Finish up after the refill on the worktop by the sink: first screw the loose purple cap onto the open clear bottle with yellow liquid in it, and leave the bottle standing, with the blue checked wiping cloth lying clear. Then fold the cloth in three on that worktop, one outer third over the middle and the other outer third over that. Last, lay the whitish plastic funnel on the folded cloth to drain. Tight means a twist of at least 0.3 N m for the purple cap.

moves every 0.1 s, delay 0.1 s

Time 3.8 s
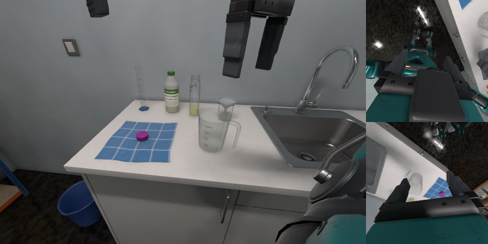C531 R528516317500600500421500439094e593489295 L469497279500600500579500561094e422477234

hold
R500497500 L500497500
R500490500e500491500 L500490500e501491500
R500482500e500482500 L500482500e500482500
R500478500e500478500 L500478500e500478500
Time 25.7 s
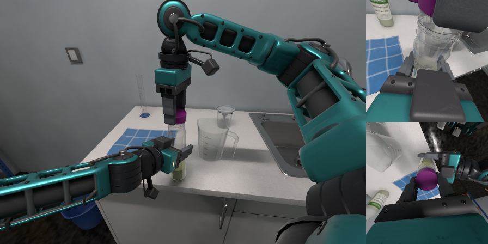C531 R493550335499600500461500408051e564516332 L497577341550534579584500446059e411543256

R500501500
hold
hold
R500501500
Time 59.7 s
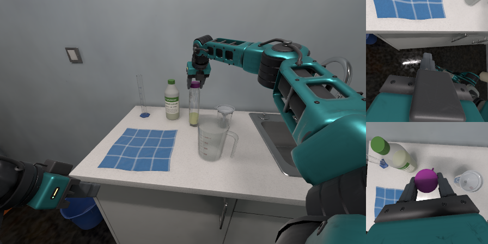C531 R514557428492585552599500514051e552517335 L445582304535580549591484462000e409484231

R502510505
R500507501
hold
hold
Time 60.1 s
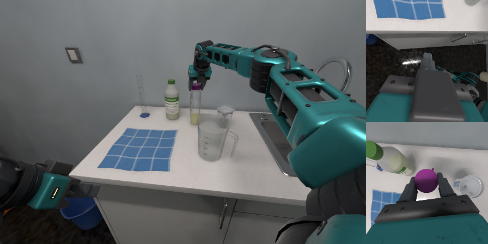C531 R515560432492585553599500515051e549519336 L445582304535580549591484462000e409484231

R500500500500500500525
hold
hold
hold
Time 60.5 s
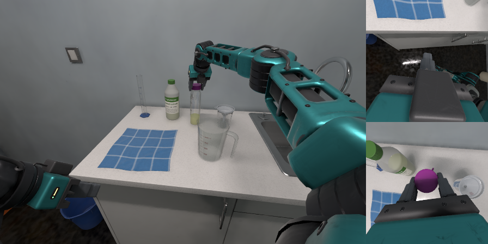C531 R515560432492585553599500515052e549519336 L445582304535580549591484462000e409484231

hold
hold
R501498498
R501487491
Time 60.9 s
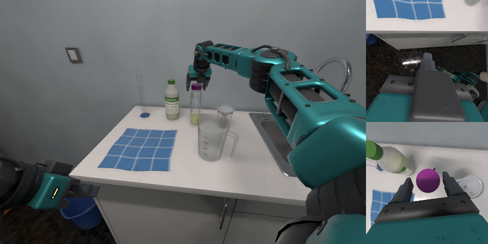C531 R515560432492585553599500515076e549519336 L445582304535580549591484462000e409484231

R500478482499500500500
R493483468496502500500
R484493457492503500500
R478503452489504500500
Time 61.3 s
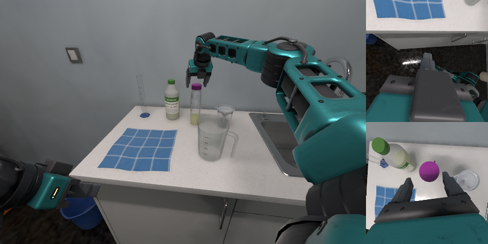C531 R514554424493586551599500514076e556515334 L445582304535580549591484462000e408484231

R476510451488505499464
R477514451488505499500e501494498
R477516451488505500500
R478520451487505500500
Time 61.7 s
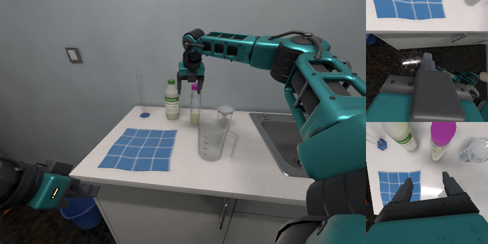C531 R504557403496593537600501507072e560512332 L445582304535580549591484462000e409484231

R480524452487504500500
R481526453488504500500
R482527454488505499500
R482529454488505499500
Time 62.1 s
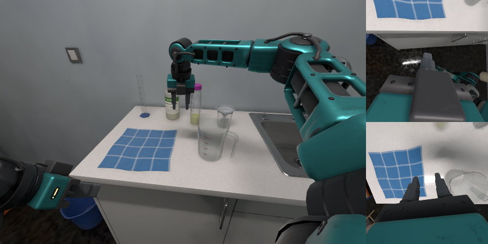C531 R495566382498598521600502500040e559513333 L445583304535580549591484462000e409484231

R483529455488504500500e493504503
R484530457490504500500
R485532459492503500500
R487535461
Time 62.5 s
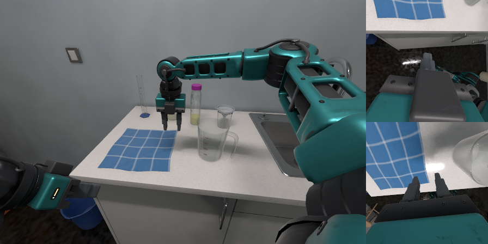C531 R488579362500600504600500493040e556516334 L445583304535580549591484462000e408484231

R488535465
R491529472
R494521480
R497511490
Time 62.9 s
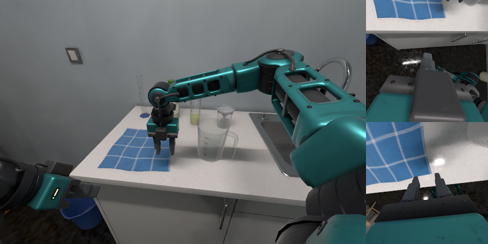C531 R482594347500600501600500492040e553520336 L445583304535580549591484462000e408484231

R499504497499500500500
hold
hold
R500511506
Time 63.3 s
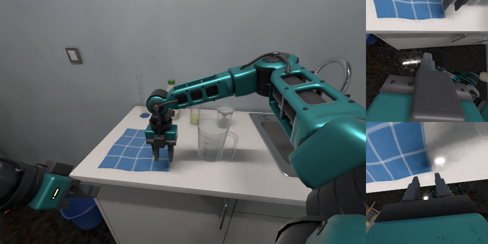C531 R482597344500600500600500492040e552521336 L445583304535580549591484462000e408484231

R500521512
R500525512
R500523509
R500520505e495506501
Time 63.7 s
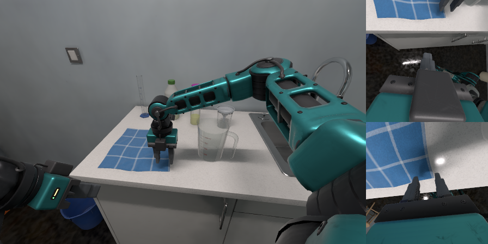C531 R482604348500600500600500492040e550525337 L445583304535580549591484462000e408484231

R500516502
R500509501
hold
hold
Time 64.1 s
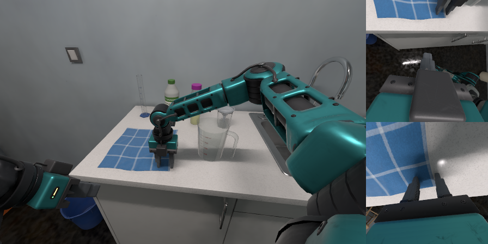C531 R482611350500600500600500492040e548527337 L445582304535580549591484462000e409484231

hold
R500502500
R499504500500500500490
R498505500500500500490
R497505500500500500490
R497505500
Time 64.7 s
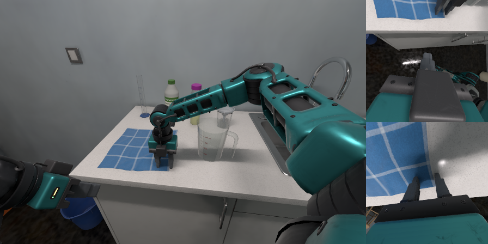C531 R481611350499600500600501492035e548527337 L445582304535580549591484462000e408484231

R498505500500500499490
R498504500500500499490
R498504500500500498490
R498505500500500499490
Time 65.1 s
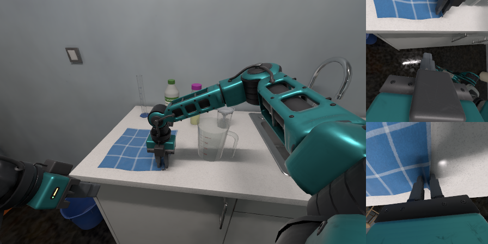C531 R479611350499600500600501492015e547527337 L445582304535580549591484462000e409484231

R498505500500500499494
R498504500
R498505500
R498505500
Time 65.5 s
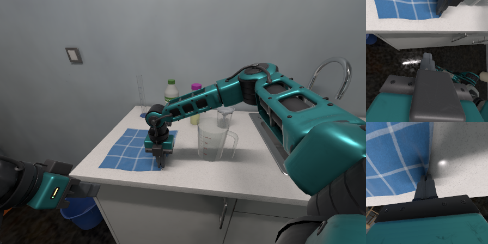C531 R478611350499600501600501492004e545527338 L445582304535580549591484462000e408484231

hold
R500504500
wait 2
R503497497
R507493493
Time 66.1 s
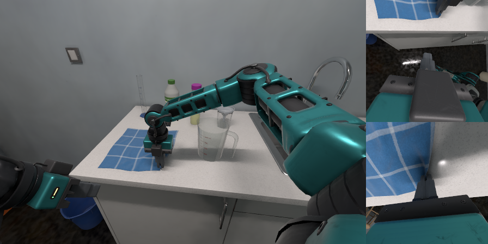C531 R477611350499600500600501492003e544527338 L445582304535580549591484462000e409484231

R511494489
R515498485
R515500484
R513500485
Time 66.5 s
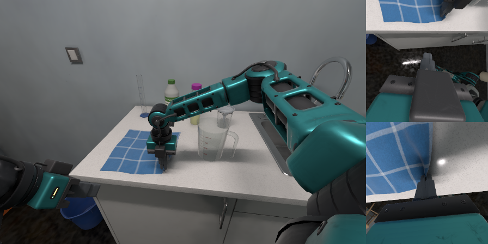C531 R482609346500600501600500492003e550526337 L445582304535580549591484462000e409484231

R508499491
hold
hold
hold
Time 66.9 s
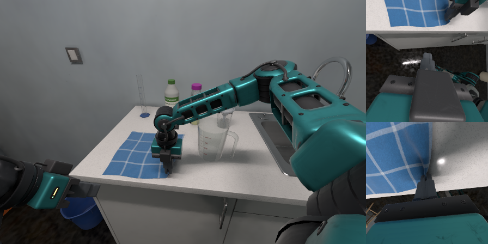C531 R486608341500600501600500492003e554525336 L445582304535580549591484462000e409484231

R499486499
R496471498499500499500
R487465499499500494500
R478468501499500489500
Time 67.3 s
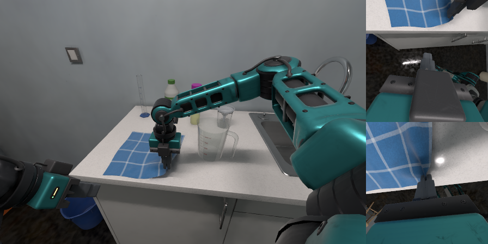C531 R484600341501600500600499492003e554523336 L445582304535580549591484462000e408484231

R470477503499500485500e443484499
R467489502499500482500
R467503501499500481500
R469515501498500482500
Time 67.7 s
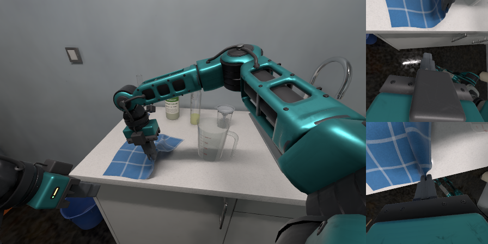C531 R471592342525597498596475492003e531517335 L445582304535580549591484462000e409484231

R474523501499500485500
R479525501500500488500
R484524501500500491500
R488522501500500493517
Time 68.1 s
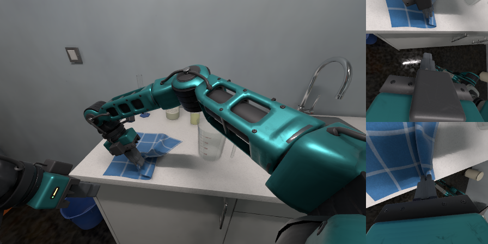C531 R460602342546589496589454493003e505527328 L445582304535580549591484462000e409484231

R494514501
hold
R500500501
R500500501500500500500
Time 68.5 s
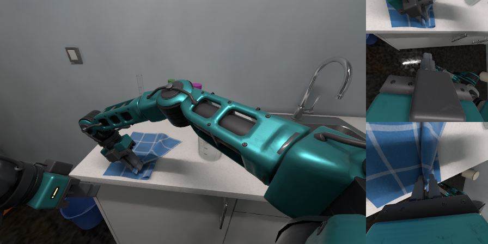C531 R458606342550587496586450493019e497534324 L445582304535580549591484462000e409484231

hold
R499498500
R494488500500500501500
R490477503501500504520
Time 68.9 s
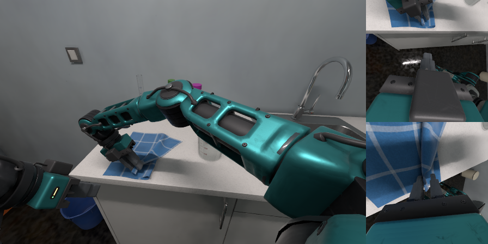C531 R457605342550587495586450493020e496534323 L445582304535580549591484462000e409484231

R499472512501500508500
R513472522501500511500 L501500502
R524476529501500513500 L505504510499500501500
R529482531501500514500 L508509519
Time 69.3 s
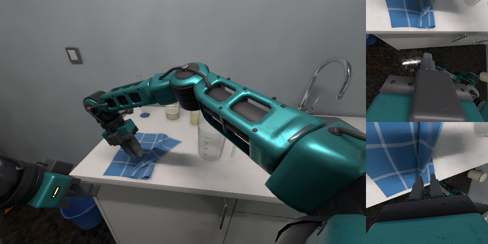C531 R459594349538592497592462492021e504526328 L445582305535580549591484462000e409484231

R532490532501500513500 L511514527498500500500
R533497532501500512500 L513516533498499500500
R534504532500500512500 L515517536498499501500
R535508532500500511500 L516517536498499501500
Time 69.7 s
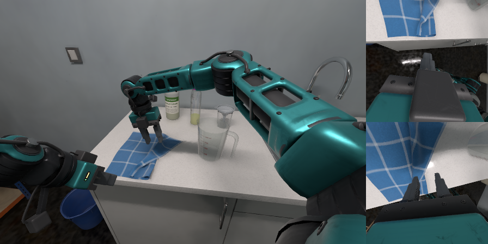C531 R473590363519598499598481492040e527520335 L451589318534582546591483463000e416489243

R534510530501500510500 L515516535498499501500
R532510528501500509500e535505501 L513515533e520523524
R526508523501500507500 L511512526499500500500e512521517
R519505517501500505500 L507509518499500500500e508517512
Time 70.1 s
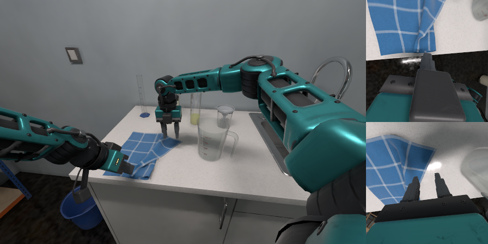C531 R488594376504600500600496492040e545523337 L457596333533584544592483464000e426498255

R510502509500500503500 L503505510e504509506
L501501503e501503502
R500500500 Le499500500
hold
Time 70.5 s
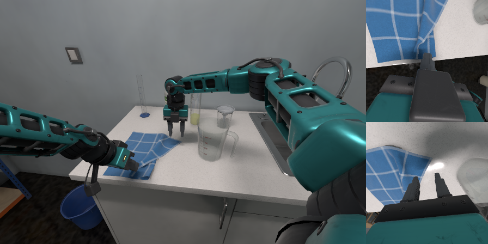C531 R492595379500600500600500492040e550524337 L458597336533584543592483464000e429503258

hold
R502511508 L503508508
R504522515 L506515517e505522511
R505526517 L506519518e503526511
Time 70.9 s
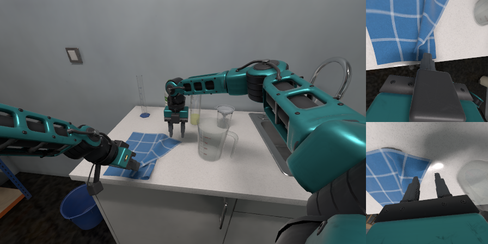C531 R492598382500600500600500492040e549525337 L459600339533584544592483464000e429504260

R504524514 L504518513e501523508
R502520508 L502516506e501518506
R501517503 L501515502e498514503
R500510501 L500510500
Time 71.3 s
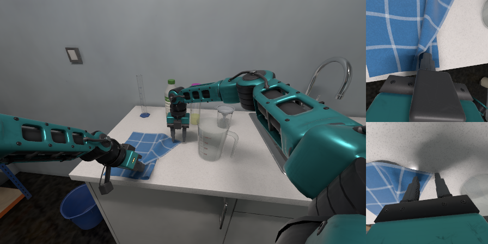C531 R494608386500600500600500492040e545531338 L461607343533584543592483464000e430514263

R500503500
hold
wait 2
R500502500 L500503499
R500504500500500500492 L500504499
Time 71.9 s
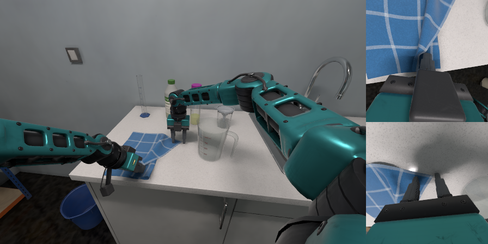C531 R494610386500600500600500492040e544532338 L461608344532584544592483464000e429516264

R498503500 L500505499
R497502501500500500484
R496502501
R496503501500500500490
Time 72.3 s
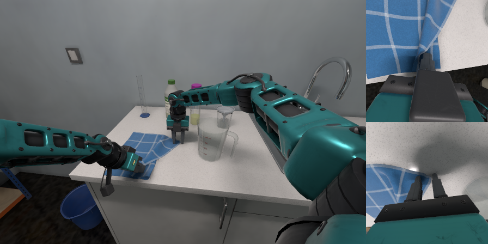C531 R493611387500600500600500492024e544533338 L461608344532583545592483464000e429517264

R496504501500500500490
R497504500500500499492
R496504500 L500506499
R496505501
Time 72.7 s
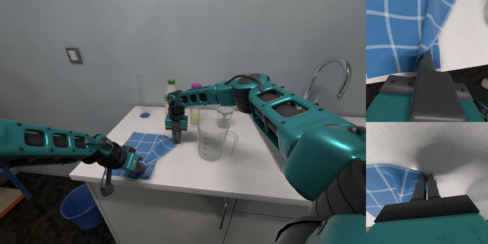C531 R491611387499600501600501492008e542533338 L461608344532583545592483464000e429517264

R496505501499500500500
R496505500
R497505500
hold
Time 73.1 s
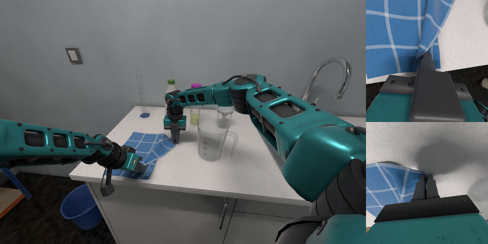C531 R490611387500600500600500491008e540534338 L461608344532583545592483464000e429517264

hold
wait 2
R497491503504500499500
R493477506509500498500
R489469509513500497495
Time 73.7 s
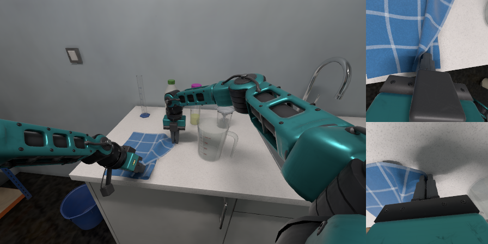C531 R489609387500600503600500491005e540532338 L461608344532583545592483464000e429517264

R487470509513499496500
R483476510514499493500
R503509499497501501500 L500501501500500500500
hold
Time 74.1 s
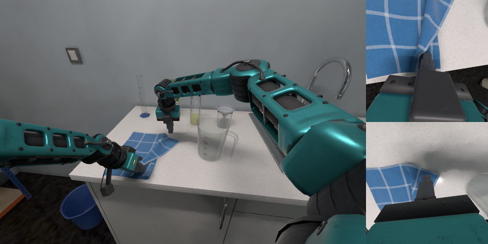C531 R484597391507597523600495492000e538524337 L461608344532583545592483464000e429517264

R509509499 L501501501
hold
R499499499 L499501499
hold
